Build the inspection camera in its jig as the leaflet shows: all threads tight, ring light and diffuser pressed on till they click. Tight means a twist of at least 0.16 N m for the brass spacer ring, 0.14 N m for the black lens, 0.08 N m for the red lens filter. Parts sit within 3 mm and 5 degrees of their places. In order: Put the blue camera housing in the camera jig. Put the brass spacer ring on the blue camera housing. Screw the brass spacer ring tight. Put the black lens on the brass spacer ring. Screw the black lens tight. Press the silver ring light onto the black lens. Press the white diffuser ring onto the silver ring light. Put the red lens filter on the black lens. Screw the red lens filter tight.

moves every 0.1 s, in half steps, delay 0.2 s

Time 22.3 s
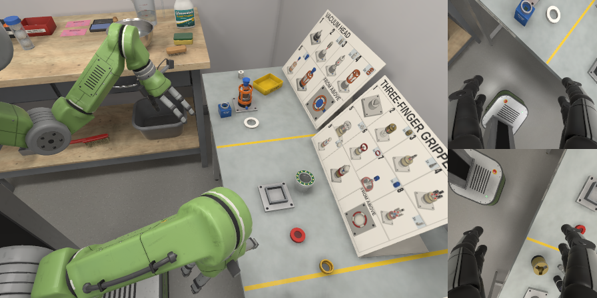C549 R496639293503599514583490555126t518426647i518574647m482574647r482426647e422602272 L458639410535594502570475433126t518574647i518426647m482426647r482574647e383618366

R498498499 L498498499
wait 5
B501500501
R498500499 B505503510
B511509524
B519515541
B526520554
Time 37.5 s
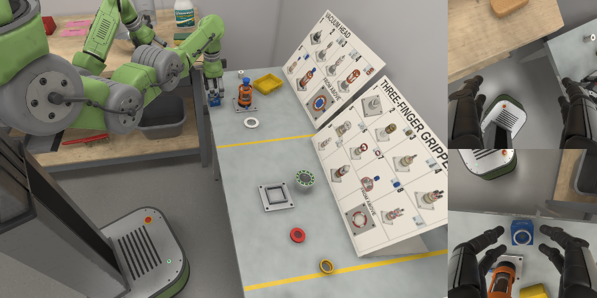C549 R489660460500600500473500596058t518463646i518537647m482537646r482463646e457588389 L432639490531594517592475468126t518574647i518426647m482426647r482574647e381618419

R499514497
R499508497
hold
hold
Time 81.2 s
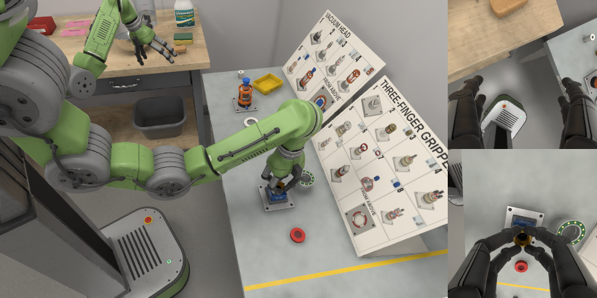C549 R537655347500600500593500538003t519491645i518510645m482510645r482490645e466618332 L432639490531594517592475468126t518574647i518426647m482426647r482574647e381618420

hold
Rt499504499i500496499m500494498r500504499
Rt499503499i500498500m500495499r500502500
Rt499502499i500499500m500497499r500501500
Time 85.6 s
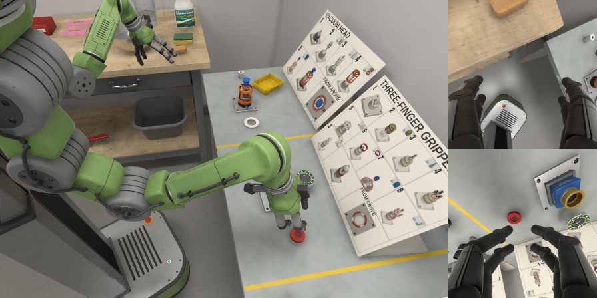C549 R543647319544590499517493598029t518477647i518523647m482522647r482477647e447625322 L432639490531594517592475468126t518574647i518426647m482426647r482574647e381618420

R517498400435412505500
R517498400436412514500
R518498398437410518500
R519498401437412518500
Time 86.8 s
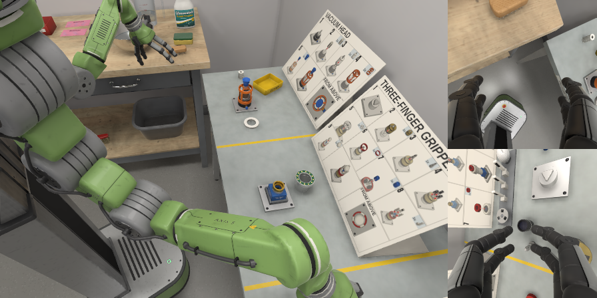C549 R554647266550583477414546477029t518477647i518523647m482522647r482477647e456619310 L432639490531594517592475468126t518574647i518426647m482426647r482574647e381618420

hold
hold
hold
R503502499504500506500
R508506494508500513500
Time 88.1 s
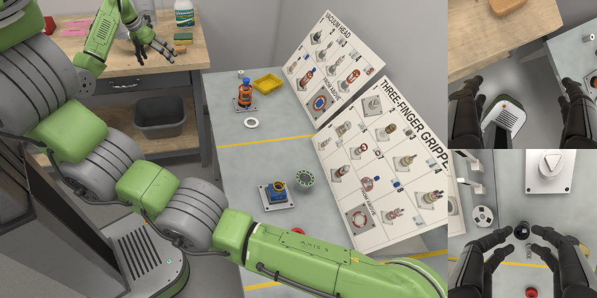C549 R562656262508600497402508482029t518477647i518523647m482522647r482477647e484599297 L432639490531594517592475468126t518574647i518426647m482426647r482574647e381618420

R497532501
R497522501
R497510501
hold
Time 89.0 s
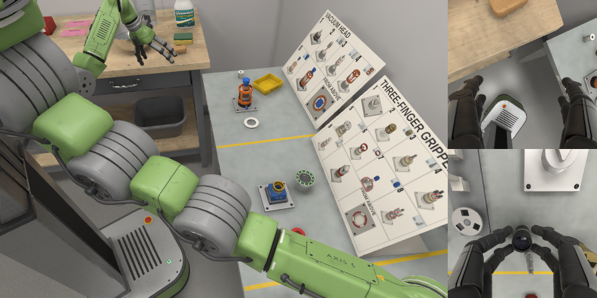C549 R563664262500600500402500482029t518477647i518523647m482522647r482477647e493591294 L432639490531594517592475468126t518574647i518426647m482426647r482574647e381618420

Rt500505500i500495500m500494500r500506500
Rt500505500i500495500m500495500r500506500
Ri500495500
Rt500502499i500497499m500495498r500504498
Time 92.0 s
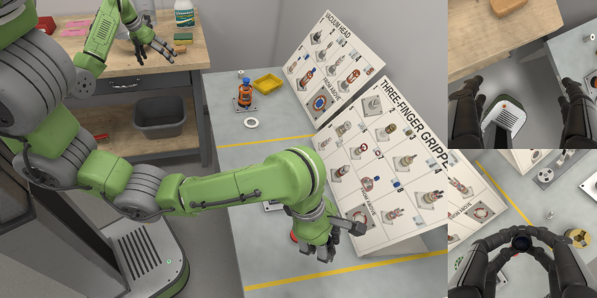C549 R551638302543590492455514412009t519488646i518512645m482510645r482489645e456616319 L432639490531594517592475468126t518574647i518426647m482426647r482574647e381618420

R470506612493442533500
R470508612494442536500
R471516609495442539500
R475522599495446539500
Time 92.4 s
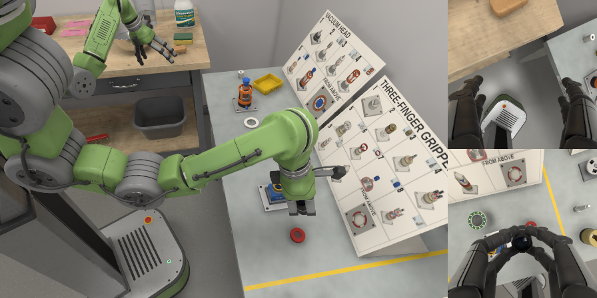C549 R543638329525597501498501400009t519488646i518512645m482510645r482489645e458609325 L432639490531594517592475468126t518574647i518426647m482426647r482574647e381618420

R482524570496462530500
R490522537498478518500
R494514513
hold
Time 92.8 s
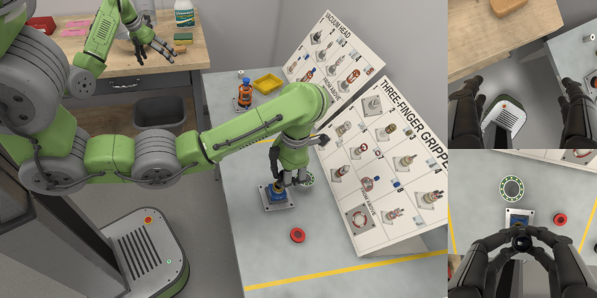C549 R538643346502600501528500404009t519488645i518512645m482510645r482489645e464603330 L432639490531594517592475468126t518574647i518426647m482426647r482574647e381618420

R497498497503500499500
Ri501488495m501489496r501511496
hold
hold
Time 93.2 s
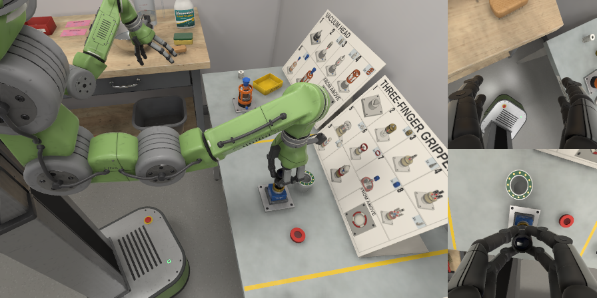C549 R537645347499600501532502405009t519488645i518512645m482510645r482489645e465602331 L432639490531594517592475468126t518574647i518426647m482426647r482574647e381618420

hold
R498500499
R499500497i501488495m501488495r501511495
R499500497
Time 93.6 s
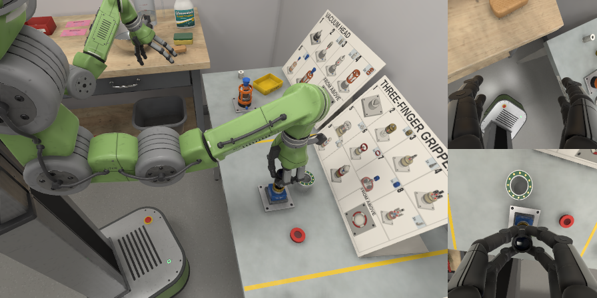C549 R537645348499600502532502405009t519488645i518512645m482510646r482489646e465603331 L432639490531594517592475468126t518574647i518426647m482426647r482574647e381618420

Re497468501
hold
hold
hold
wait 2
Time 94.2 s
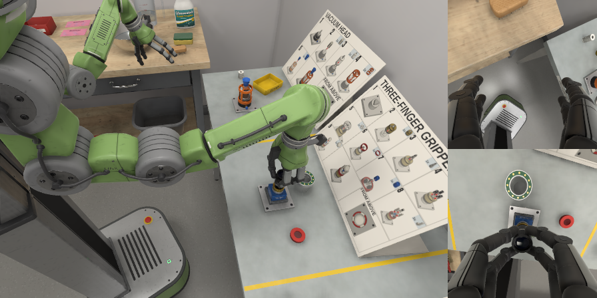C549 R538645347499600502532502405009t519488645i518512645m482510646r482489645e465603331 L432639490531594517592475468126t518574647i518426647m482426647r482574647e381618420

R498502499497484501500e503486503 Le502502501
R498506499497470503500
R498506499497478503500
R498506499
R498504499500498500500
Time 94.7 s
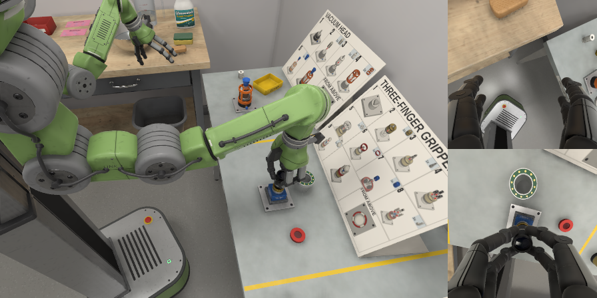C549 R537646347497600500545501411009t519488645i518512645m482510646r482489645e466601331 L432639490531594517592475468126t518574647i518426647m482426647r482574647e381618420

R498504499501502498500i501488495m501488495r501511496
R499500497501524498500i501488495m501488495r501511496
R498498499500550500500t499509496i501488495m501488495r501511496
R498498499500580500500i501488495m501488494r501511495
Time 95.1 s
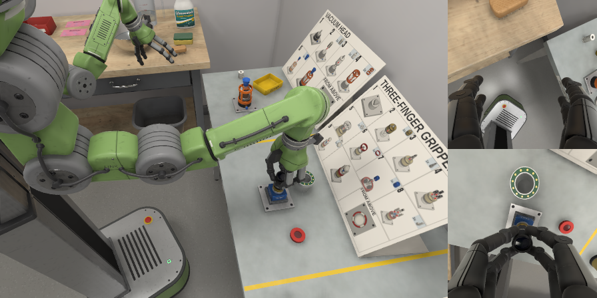C549 R538647347498600500539501408009t519488645i518512645m482510646r482489646e465602331 L432639490531594517592475468126t518574647i518426647m482426647r482574647e381618420

R498498499500604500500i501488495m501488494r501511495
R496498499500614500500i501488495m501488494r501511495
R496498499500616500500i501488495m501488495r501511495
R498496499500618500500i501488495m501488495r501511495
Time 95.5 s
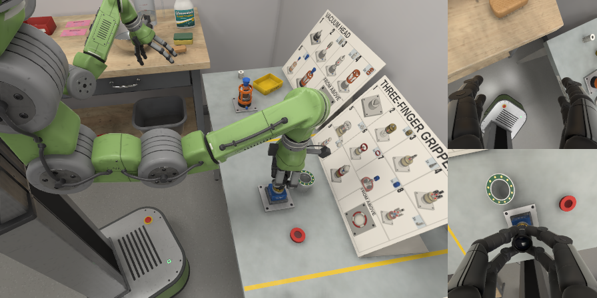C549 R537648347498600501483501402009t519488645i518512645m482510646r482489646e466604331 L432639490531594517592475468126t518574647i518426647m482426647r482574647e381618420

R498496499500616500500i501488495m501488495r501511495
R496498499500616500500i501488495m501488495r501511495
R496498499500618500500t499509495i501488495m501488495r501511495
R498498499500618500500i501488495m501488495r501510495
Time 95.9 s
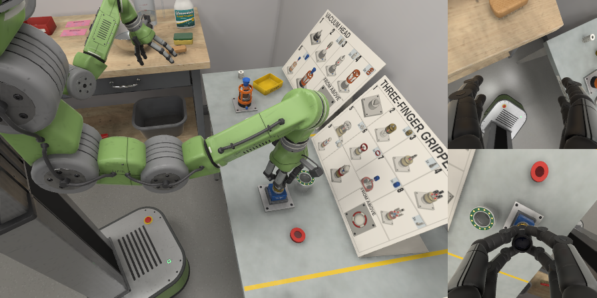C549 R537647347499600502415501448008t518488645i518512645m482511646r482489646e466609331 L432639490531594517592475468126t518574647i518426647m482426647r482574647e381618420

R497496501500616500500i501488495m501488494r501510495
R497496501500616500500i501488495m501488495r501510496
R498498499500618500500i501488495m501488495r501510496
R500498500500618500500i501489495m501488495r501511496
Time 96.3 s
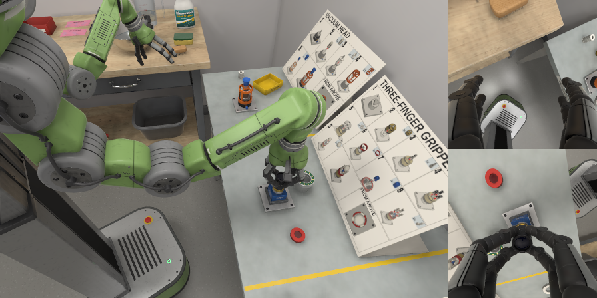C549 R537648347502600502404501529008t518488645i518512645m482510646r482489645e466613331 L432639490531594517592475468126t518574647i518426647m482426647r482574647e381618420

R498498499500616500500i501489495m501488495r501511495
R498496499500616500500i501489495m501488495r501511495
R498496499500618500500i501489496m501488495r501511495
R498496499500618500500i501489496m501488495r501511496
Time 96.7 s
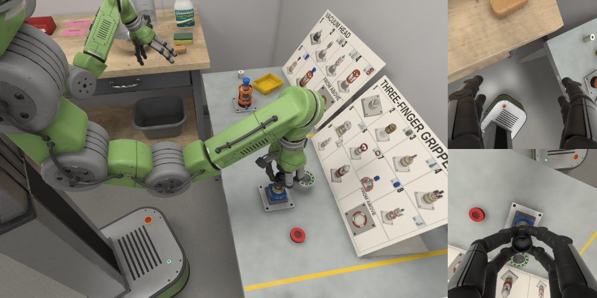C549 R537648347502600500459501591008t518488645i518512645m482510646r482489645e466615332 L432639490531594517592475468126t518574647i518426647m482426647r482574647e381618420

R498498499500616500500i501489496m501488495r501511496
R498498499500618500500i501489495m501488494r501511495
R498496499501618498500i501489495m501488494r501511495
R498496499501616498500i501489495m501488494r501511495
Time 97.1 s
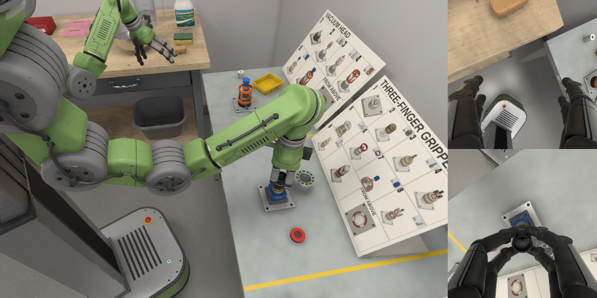C549 R537648347501600498551501586009t518488645i518512645m482511646r482489646e467613332 L432639490531594517592475468126t518574647i518426647m482426647r482574647e381618420

R498496499500612500500i501489495m501488494r501510495
R498496499500594500500i501489496m501488495r501510496
R498496499500568500500i501489495m501488495r501510495
R498498499500538500500i501489495m501488495r501510495
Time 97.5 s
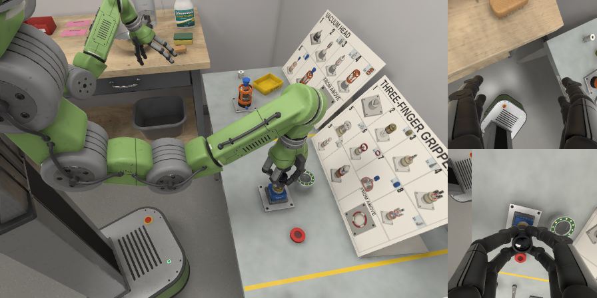C549 R537648347500600497595501532008t518488645i518512645m482511645r482490645e467612332 L432639490531594517592475468126t518574647i518426647m482426647r482574647e381618420

Ri501489496m501488495r501510496
Ri501489496m501488495r501510496
Ri501489496m501488495r501510496
Rt500507497i501491497m501491496r501508497
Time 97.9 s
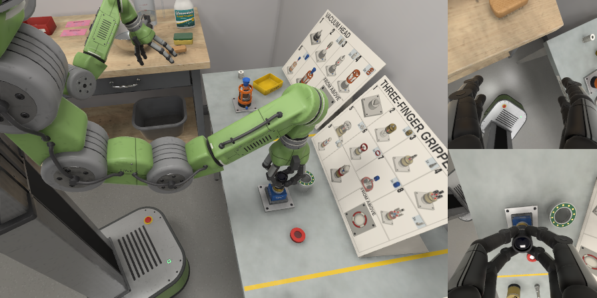C549 R538648347499600497600501509009t518488645i518512645m482511646r482489645e468612332 L432639490531594517592475468126t518574647i518426647m482426647r482574647e381618420

Rt500502499i500497499m500497499r500503499
R498498499501498498500t500499500i500501500m500501500r500499500
R498498499503496499500t500499500i500501500m500501500r500499500e496494499 Le502502501
R496496499503490499500t500498500i500502500m500502500r500498500
R496496499503474499500t500498500i500502500m500503500r500498500
R498498499504452499500t499498500i500502500r500498500
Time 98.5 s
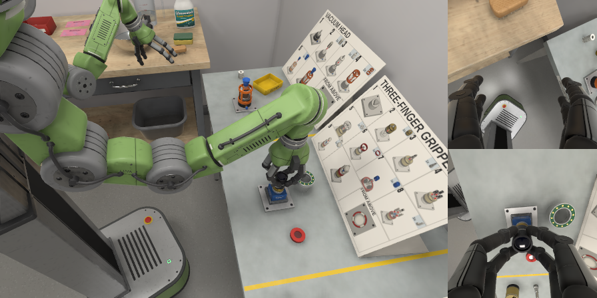C549 R538648347500600498600500510011t519486645i518514645m482512646r482488646e467612332 L432639490531594517592475468126t518574647i518426647m482426647r482574647e381619420

R498498499502422501500i500502499r500498499
R498498499500400500500i500501499m500501499
R498498499500390500500i500500499
R498500499500388500500t500501500i500499500r500501500
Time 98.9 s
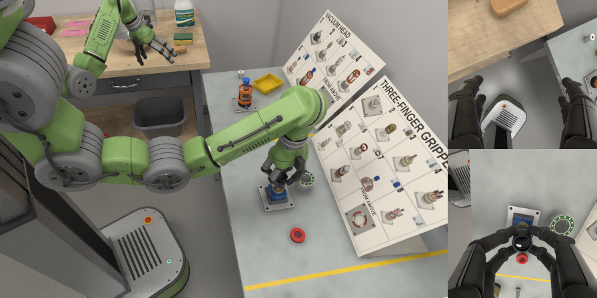C549 R537647347500600500590500543016t518484645i518516645m482515646r482485646e466610332 L432639490531594517592475468126t518574647i518426647m482426647r482574647e381619420

R498498499500388500500r500501500
R498498499500388500500m500500501
R499498497500388500500
R499500497500388500500
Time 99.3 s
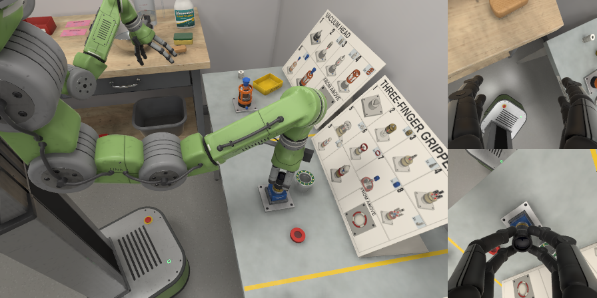C549 R537647348500600500531500595016t518484645i518516645m482515645r482485645e465607331 L432639490531594517592475468126t518574647i518426647m482426647r482574647e381619420

R498500499500388500500
R498498499500386500500
R498498499500386500500
R496498499500388500500
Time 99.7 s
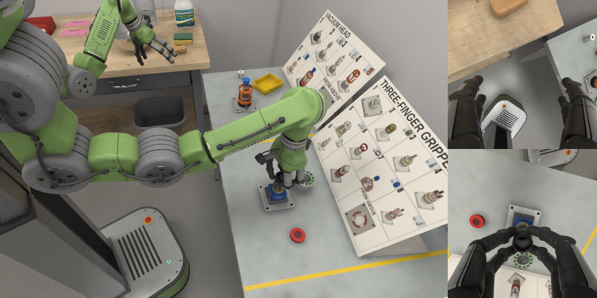C549 R537647347500600500452500588015t518485645i518516645m482515646r482485645e464603331 L432639490531594517592475468126t518574647i518426647m482426647r482574647e381619420

R498498499501388498500
R498498499501388498500
R498498499500388500500
R498498499500388500500
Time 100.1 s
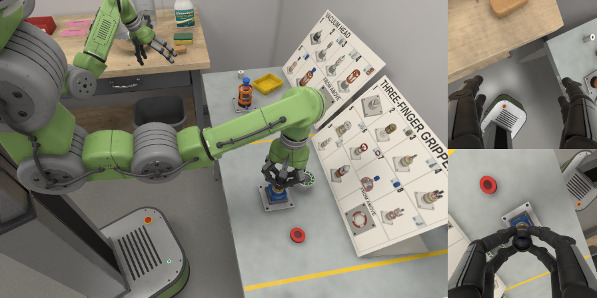C549 R537647347500600500401500514015t518485645i518516645m482515646r482485645e463599331 L432639490531594517592475468126t518574647i518426647m482426647r482574647e381619420

R498498499500388500500
R496500499500388500500
R499500497501388498500
R498498499501386498500e498492499
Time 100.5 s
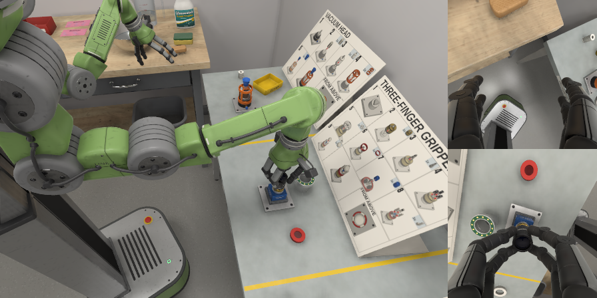C549 R537647348500600500416500446015t518485645i518516645m482515646r482485645e463596331 L432639490531594517592475468126t518574647i518426647m482426647r482574647e381619420

R498498499500388500500e502500501
R498498499500390500500e502504501
R499498497500410500500
R499498497500436500500
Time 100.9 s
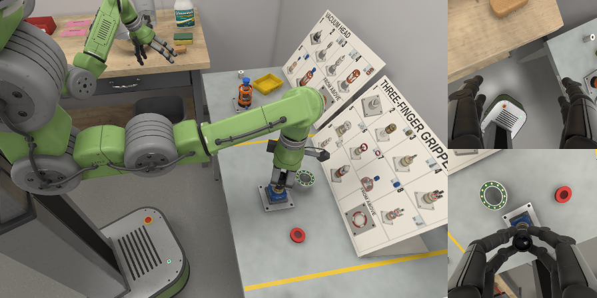C549 R537647348500600500482500402015t518485645i518516645m482515646r482485645e463594331 L432639490531594517592475468126t518574647i518426647m482426647r482574647e381619420

R498498499500464500500
R498498499
hold
hold
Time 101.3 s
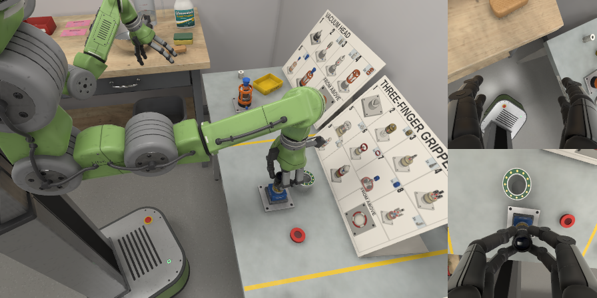C549 R537647347500600500532500405015t518485645i518516645m482515646r482485645e463593331 L432639490531594517592475468126t518574647i518426647m482426647r482574647e381619420

Rt500502501i500499501m500497500r500502501
R498500499500502500500
R498500499500504500500i500498501
R498500499500504500500t500499500i500500501m500499500r500499500
R499500497500506500500t500503499i500496499m500494498r500505498
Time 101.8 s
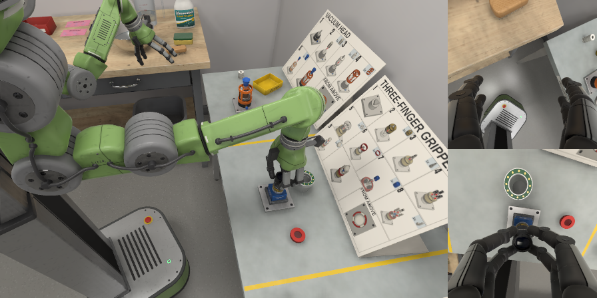C549 R537647347500600500532500405014t518485646i518515646m482514646r482485646e463593331 L432639490531594517592475468126t518574647i518426647m482426647r482574647e381619420

R499502497500510500500t500508497i500490496m500487495r500512495
R498500499500528500500t500511496i500485494m500484493r500516494
R498500499501550498500i500487494r500514494
R499500497501578498500t500510496i500488495r500512495
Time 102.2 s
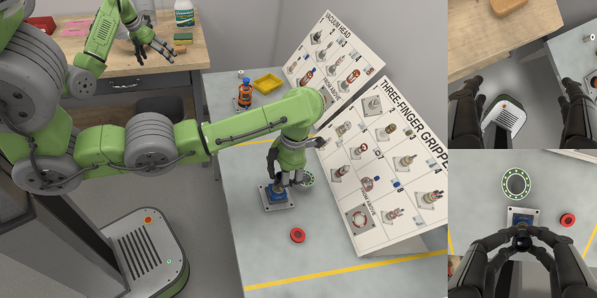C549 R537648347500600500527500404011t518486646i518513646m482513646r482487646e463593331 L432639490531594517592475468126t518574647i518426647m482426647r482574647e381619420

R499500497500598500500t500508496r500512495
R498498499500608500500
R498498499500612500500
R498498499500614500500
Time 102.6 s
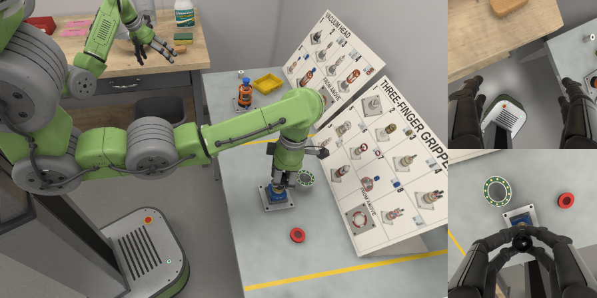C549 R537648347500600500476500403008t519488645i518512645m482511645r482489645e463596331 L432639490531594517592475468126t518574647i518426647m482426647r482574647e381619420

R499498497500614500500
R498498499500612500500
R498500499500612500500
R498500499500612500500
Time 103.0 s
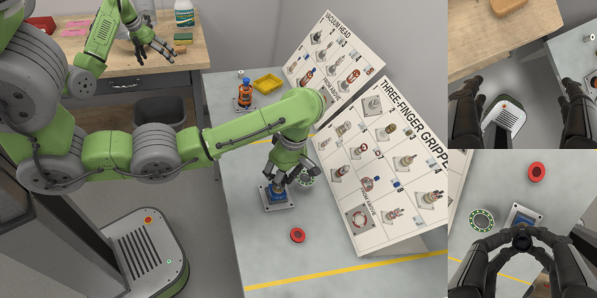C549 R537648347500600500408500460007t519489645i518512645m482511645r482489645e464602331 L432639490531594517592475468126t518574647i518426647m482426647r482574647e381619420

R498498499500612500500
R498498499500612500500
R498500499500612500500
R498500499500612500500
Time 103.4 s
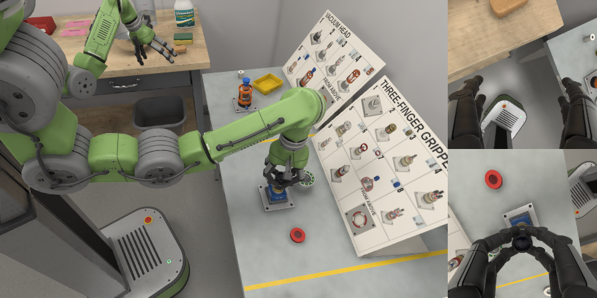C549 R537648347500600500405500530007t519489645i518512645m482511645r482489645e464605331 L432639490531594517592475468126t518574647i518426647m482426647r482574647e381619420

R498498499500612500500
R498498499500614500500
R498500499500612500500
R498500499502612501500
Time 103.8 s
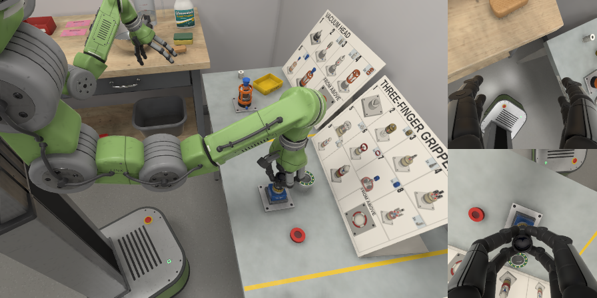C549 R537648347500600500457500590007t519489645i518512645m482511645r482489645e465609331 L432639490531594517592475468126t518574647i518426647m482426647r482574647e381619420

R498500499502612501500
R498500499500612500500
R498500499500612500500
R498500499500612500500
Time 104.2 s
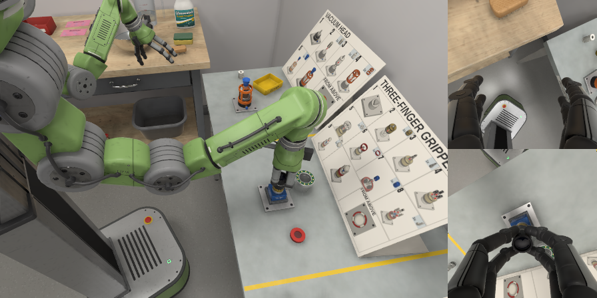C549 R537648347500600500536500593007t519489645i518512645m482511645r482489645e467612332 L432639490531594517592475468126t518574647i518426647m482426647r482574647e381619420

R498500499502608501500
R498500499502590501500
R498498499500566500500
R498498499500536500500
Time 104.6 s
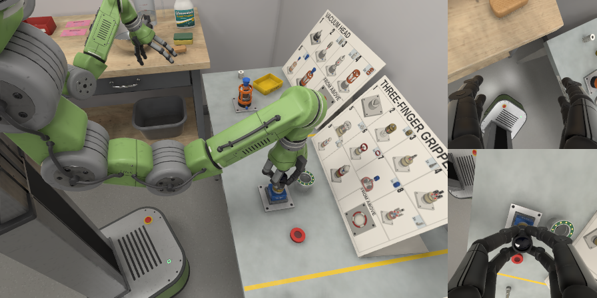C549 R537648347500600500592500538007t519489645i518512645m482511645r482489645e467614332 L432639490531594517592475468126t518574647i518426647m482426647r482574647e381619420

hold
hold
hold
R498500499500498500500t499506498i500490496m500489496r500510496
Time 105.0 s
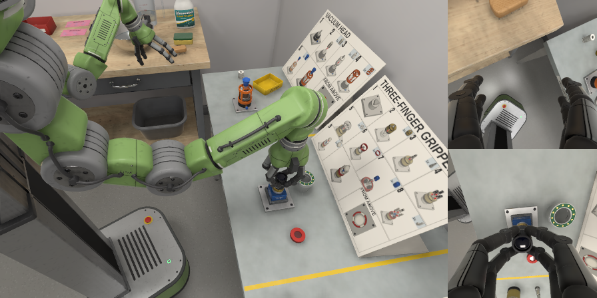C549 R537648347500600500600500508007t519489645i518512645m482511645r482489645e467613332 L432639490531594517592475468126t518574647i518426647m482426647r482574647e381619420

Rt499500499i500497498m500497498r500503498
R498498499500496500500t499494501i500505501m500505501r500495501
R498498499500490500500t499492502i500507502m500509502r500492502
R498498499500472500500t500492502i500508502m500509502r500492502
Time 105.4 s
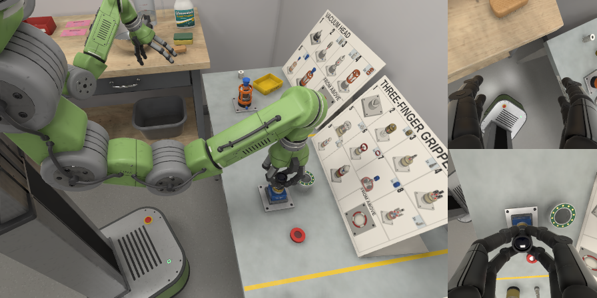C549 R537648347500600500600500509009t519488645i518512645m482511645r482488645e467613332 L432639490531594517592475468126t518574647i518426647m482426647r482574647e381619420

R498498499500450500500i500506501m500508501r500493501
R498498499500422500500t500499500i500502500m500503500r500497500
R498498499500400500500m500500499r500499500
R498498499500390500500m500499500r500501500
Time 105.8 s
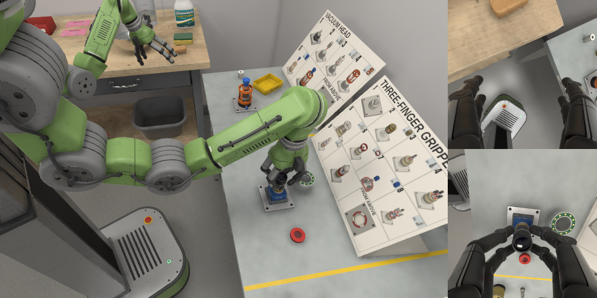C549 R537648347500600500594500535024t519480647i518520647m482520647r482480647e467612332 L432639490531594517592475468126t518574647i518426647m482426647r482574647e381619420

R498498499500388500500
R498498499500388500500
R498500499500388500500
R498498499500388500500
